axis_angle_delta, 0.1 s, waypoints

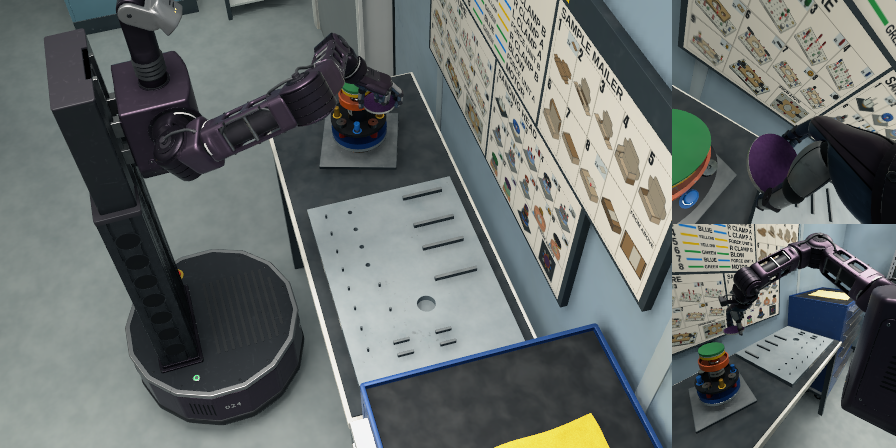R 536 -34 239, 1 0 -100, 97 -23 1, 71, tips 13 -1 105, 20 85 106, 5 81 105, -9 34 50, -18 34 46. Base. Camera 131 -1399 1577, 12 61 -78, 96 -28 -7

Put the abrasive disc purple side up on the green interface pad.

position: -1.6 7.0 0.4; rotation: -0.10 -0.05 0.99 7.1; gripper: 5.6; thumb: 0.0 0.5 0.0; index: 0.0 0.0 0.0; middle: 0.0 -0.4 0.0; ring: 0.0 0.0 0.0; little: 0.0 0.0 0.0
base: 0.0 0.0 0.0
